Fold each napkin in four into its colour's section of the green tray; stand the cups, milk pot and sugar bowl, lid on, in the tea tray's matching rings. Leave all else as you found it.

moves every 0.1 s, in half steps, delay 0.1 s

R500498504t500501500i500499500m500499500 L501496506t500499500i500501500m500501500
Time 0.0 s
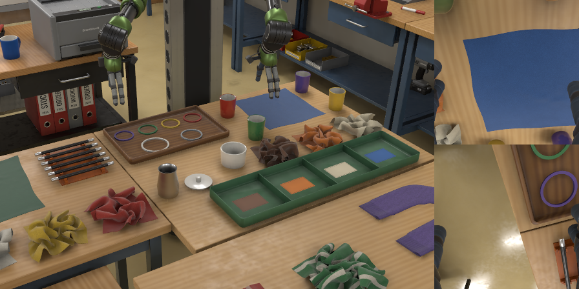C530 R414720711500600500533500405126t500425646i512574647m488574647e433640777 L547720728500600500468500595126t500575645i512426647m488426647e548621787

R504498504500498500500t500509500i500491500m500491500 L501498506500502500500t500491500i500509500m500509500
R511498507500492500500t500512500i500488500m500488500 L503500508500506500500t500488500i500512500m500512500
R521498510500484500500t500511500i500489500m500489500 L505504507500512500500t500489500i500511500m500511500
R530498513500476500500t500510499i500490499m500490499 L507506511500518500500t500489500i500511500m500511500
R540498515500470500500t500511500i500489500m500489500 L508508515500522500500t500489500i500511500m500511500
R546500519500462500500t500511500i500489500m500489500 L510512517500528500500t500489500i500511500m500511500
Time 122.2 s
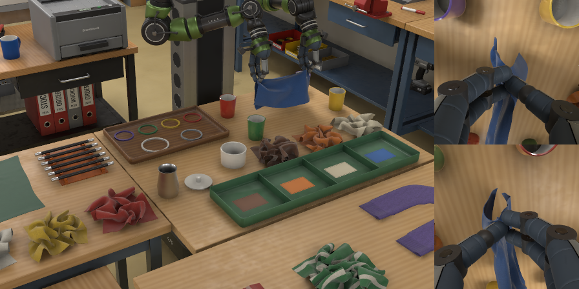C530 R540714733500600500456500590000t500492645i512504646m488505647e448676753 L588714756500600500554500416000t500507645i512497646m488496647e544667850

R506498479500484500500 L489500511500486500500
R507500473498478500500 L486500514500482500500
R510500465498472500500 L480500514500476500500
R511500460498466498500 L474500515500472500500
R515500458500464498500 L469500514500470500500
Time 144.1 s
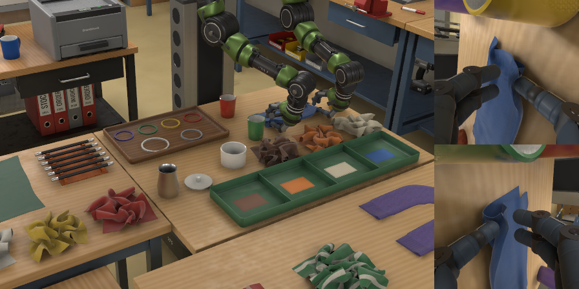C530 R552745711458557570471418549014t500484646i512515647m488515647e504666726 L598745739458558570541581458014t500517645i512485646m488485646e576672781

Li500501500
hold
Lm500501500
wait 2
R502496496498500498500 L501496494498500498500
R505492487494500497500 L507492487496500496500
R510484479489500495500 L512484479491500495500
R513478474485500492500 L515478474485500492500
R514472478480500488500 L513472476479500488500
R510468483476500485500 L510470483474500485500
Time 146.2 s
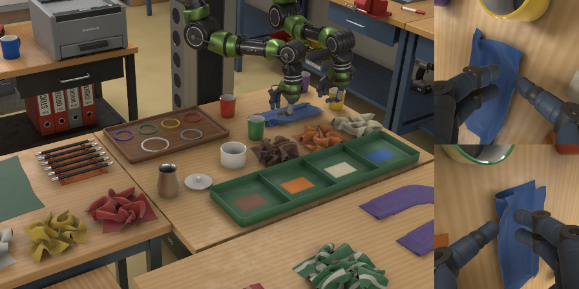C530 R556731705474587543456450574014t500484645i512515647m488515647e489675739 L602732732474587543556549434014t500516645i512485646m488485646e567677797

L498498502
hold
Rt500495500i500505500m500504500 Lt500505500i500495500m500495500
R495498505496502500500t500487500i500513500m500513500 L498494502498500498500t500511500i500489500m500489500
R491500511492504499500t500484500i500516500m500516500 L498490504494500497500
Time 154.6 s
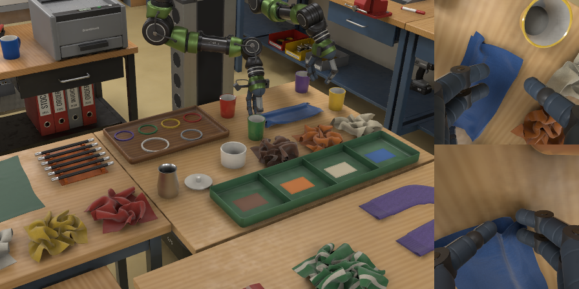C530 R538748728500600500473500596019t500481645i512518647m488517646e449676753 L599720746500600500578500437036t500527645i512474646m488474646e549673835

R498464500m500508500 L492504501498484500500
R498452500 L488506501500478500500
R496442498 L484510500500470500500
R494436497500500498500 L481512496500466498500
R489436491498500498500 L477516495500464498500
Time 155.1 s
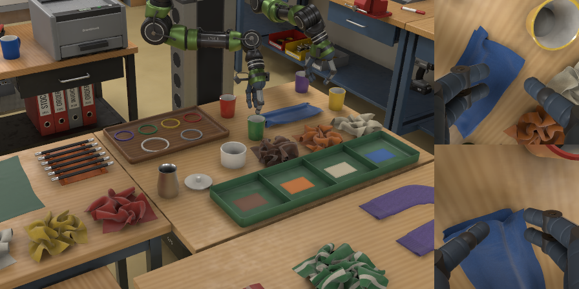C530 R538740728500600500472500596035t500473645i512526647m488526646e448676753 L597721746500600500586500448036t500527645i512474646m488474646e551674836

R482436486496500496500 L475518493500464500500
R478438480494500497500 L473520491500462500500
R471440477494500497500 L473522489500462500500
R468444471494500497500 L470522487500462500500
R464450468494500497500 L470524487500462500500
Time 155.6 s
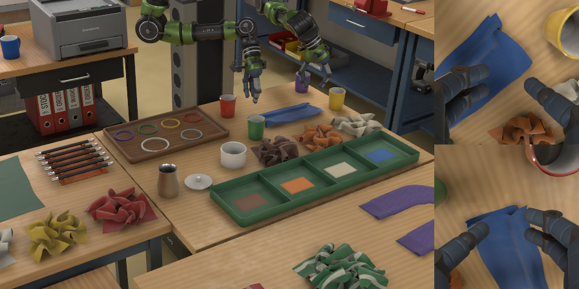C530 R535729725502600497472503596035t500473645i512526647m488526646e443675755 L593725745500600499595499469036t500527645i512474646m488474646e555674834

R464456466494500497500 L470522485500462500500
R462462464494500497500 L470522485500462500500
R462468464494502497500 L470520485500462500500
R459472460494504497500 L470520485500464500500
R459474459494506497500 L468520484500464500500
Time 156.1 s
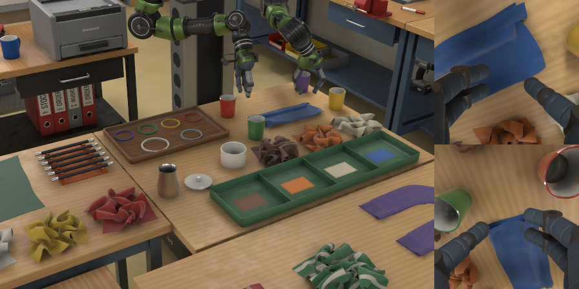C530 R527720717505600493473508596035t500473645i512526647m488526646e437673759 L586730742501600499600499498036t500527645i512474646m488474646e559676829

R456474455494506497500 L468520484500462500500
R454476451494506497500 L468518484500462500500
R452478447494506497500 L466518484500462502500
R449482442496506496500 L466518482502462502500
R447484442496506496500 L466518482502464500500
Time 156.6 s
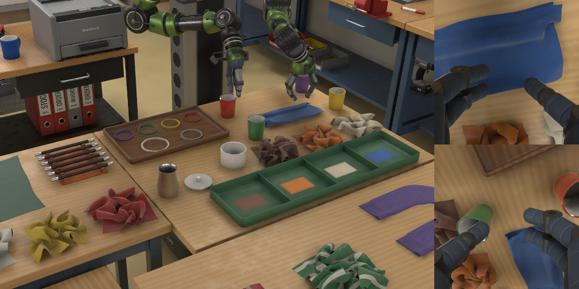C530 R518715707507599489477512597035t500473645i512526647m488526646e433670767 L580734738501600499597499523036t500527645i512474646m488474646e561677822

R449488442496506496500 L468516482500466500500
R454490447494504497500 L470514483500470500500
R463494456496504496500 L477512489500474502500
R470496467496504498500 L483508492500480502500
R482498480 L489504495
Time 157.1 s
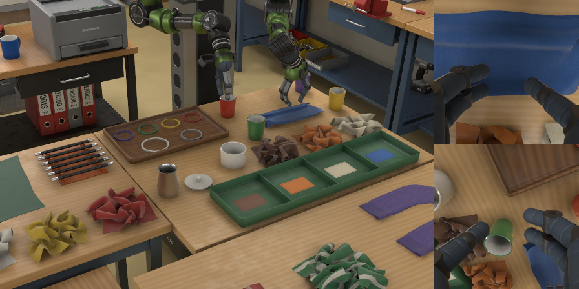C530 R510713697509599487480515597035t500473645i512526647m488526646e437669778 L574737735501600500591499542036t500527645i512474646m488474646e561678814

L494502497500494500500
hold
hold
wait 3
L502498502
R502500502 L502500504
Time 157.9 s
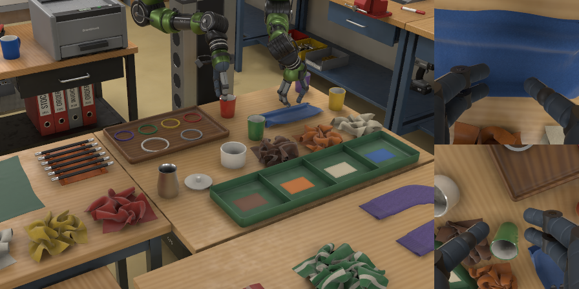C530 R508713694509599485481516597035t500473645i512526647m488526646e438669780 L573737734501600500588499547036t500527645i512474646m488474646e561678812

hold
hold
hold
L500502500t500503500i500497500m500497500
L500508500
L498518500m500497500
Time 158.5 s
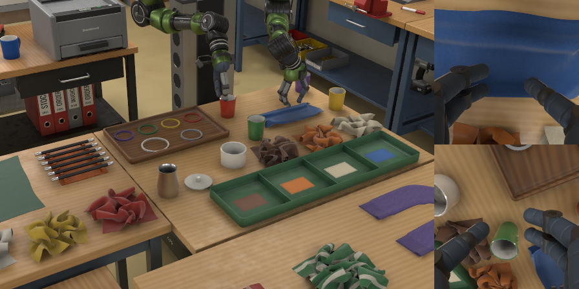C530 R508713694509599485481516597035t500473645i512526647m488526646e438669780 L573738734501600500588499547038t500528645i512473646m488473646e561678812

L498524500
L498530500500498500500
L498532500
L498532500
L498530500
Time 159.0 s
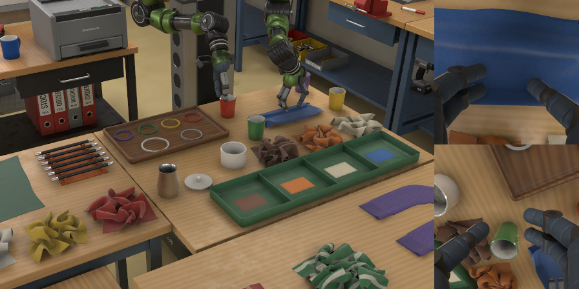C530 R508713694509599485481516597035t500473645i512526647m488526646e438669780 L573743734501600500588499548042t500530645i512471646m488471646e561678811

L498526498
L498520500
hold
L500506500
hold
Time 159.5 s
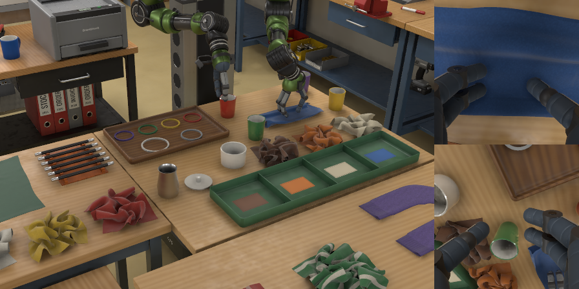C530 R508713694509599485481516597035t500473645i512526647m488526646e438669780 L572747734501600500588499548042t500530645i512471646m488471646e561678810

L500500500500498500500
hold
hold
L500500502
L500502502
L500504502
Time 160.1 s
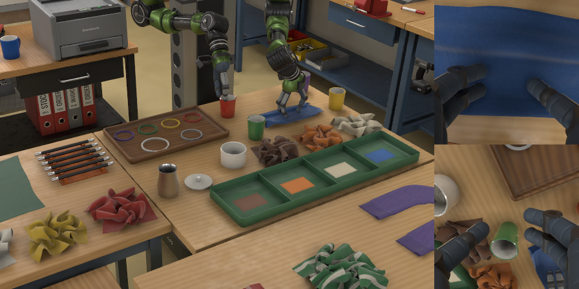C530 R508713694509599485481516597035t500473645i512526647m488526646e438669780 L572748734501600500587499549042t500530645i512471646m488471646e561678810

L500506502
L500506502
L500506502
L500506502
L500508500
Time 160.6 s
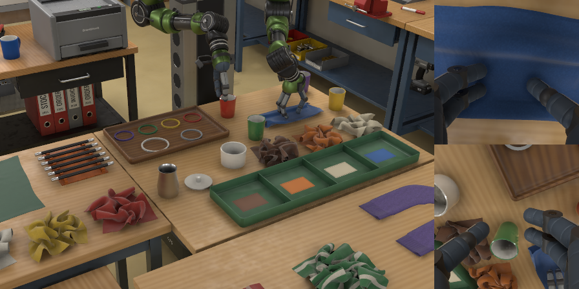C530 R508713694509599485481516597035t500473645i512526647m488526646e438669780 L573749734501600500587499549042t500530645i512471646m488471646e561678810

L500508502
L500508502
hold
Li500499501m500499501
hold
L500508502
hold
Lt500496501i500503501m500503501
Lt500495500i500504500m500504500
L500506502i500504500m500505500
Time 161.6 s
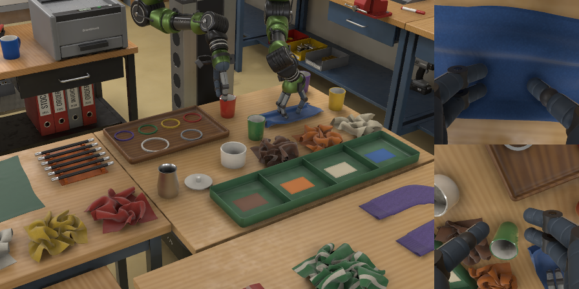C530 R508713695509599485481516597035t500473645i512526647m488526646e438669780 L572749734500600500587500549041t500530645i512472646m488472646e561678810

Lt500495500i500505500m500505500
L500504502t500495500m500504500
Lt500495500i500504500m500504500
Lt500495500i500504500m500504500
Lt500495500i500504500m500504500
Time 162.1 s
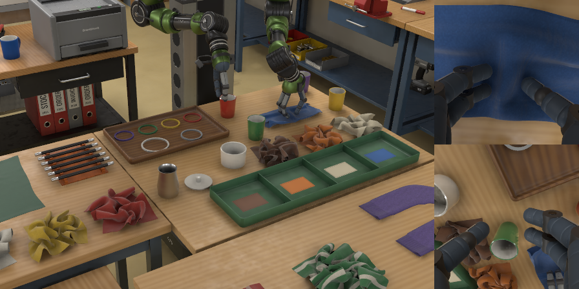C530 R508713694509599485481516597035t500473645i512526647m488526646e438669780 L572749733501600500587499549029t500524645i512477646m488477646e561678809

Lt500495500i500504500m500504500
L500506502t500495500i500504500m500504500
Lt500495500i500504500m500504500
Lt500496500i500504500m500504500
Lt500496500i500504500m500504500
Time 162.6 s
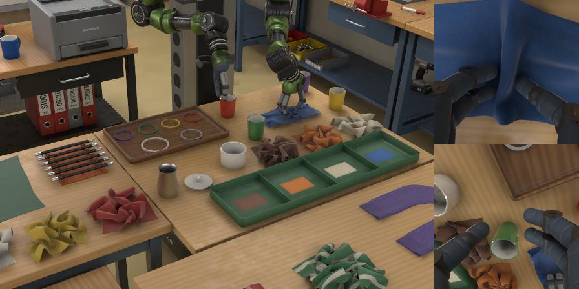C530 R508713694509599485481516597035t500473645i512526647m488526646e438669780 L572749733501600500587499549017t500517645i512482646m488483646e561678809

Lt500496500i500504500m500504500
Li500504501m500504501
Lt500496501i500504501
Lt500496500i500504500m500504500
Lt500495500i500505500m500505500
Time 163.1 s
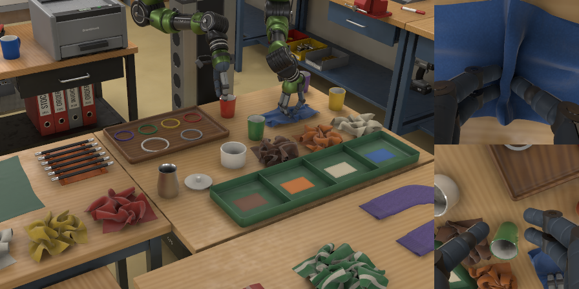C530 R508713694509599485481516597035t500473645i512526647m488526646e438669780 L572749733501600500587499549008t500512645i512487647m488487647e561678809

L502506504t500499500i500506500m500506500
L500504504
L500500504i500501499m500506499
L501494506i500500499m500507499
L501486506m500507499
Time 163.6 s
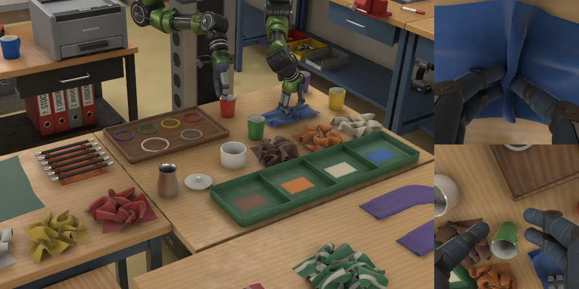C530 R508713694509599485481516597035t500473645i512526647m488526646e438669780 L572749733500600500587500549004t500512646i512490647m488491647e561678809

L500478504m500506499
L500476502t500497499i500501500m500502499
L500474502t500491496i500506498m500505497
L500474502t500485493i500511496m500509495
L500474502t500483491i500513494m500512493
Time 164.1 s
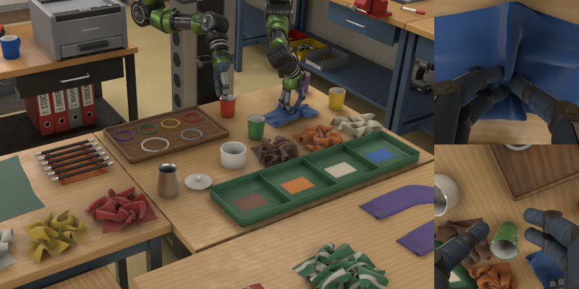C530 R508713694509599485481516597035t500473645i512526647m488526646e438669780 L572745734501600500587499549000t500510645i512491646m488497646e561678810

L500476500
L500480500i500509496m500513494
L500484500
hold
hold
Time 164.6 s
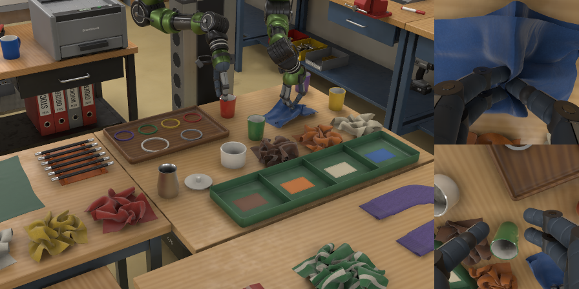C530 R508713694509599485481516597035t500473645i512526647m488526646e438669780 L573741734501600500587499549000t500508644i512495645m488496646e561678811

hold
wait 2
L500504502
L500508502
L498516502
L498524502
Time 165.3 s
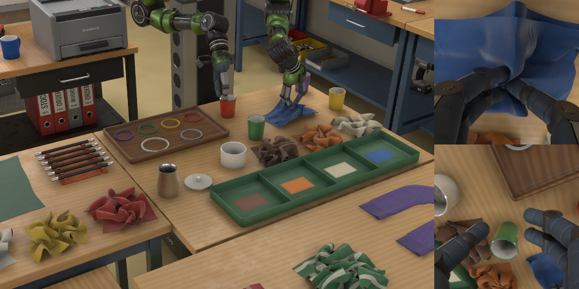C530 R508713694509599485481516597035t500473645i512526647m488526646e438669780 L573741734501600500587499549000t500508644i512495645m488496646e561678811

L498528502
L498530502
L500526502
L500520502
L500512502
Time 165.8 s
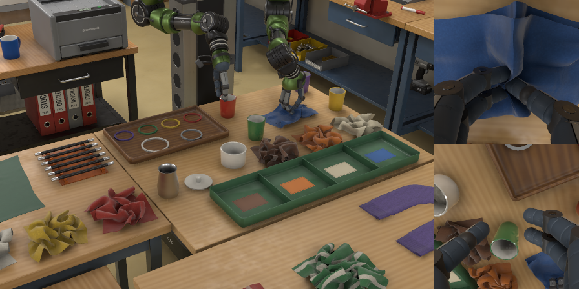C530 R508713694509599485481516597035t500473645i512526647m488526646e438669780 L572746734501600501587499549000t500508644i512495645m488496646e561678810

hold
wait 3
L500502502
hold
L500504502
L500504502
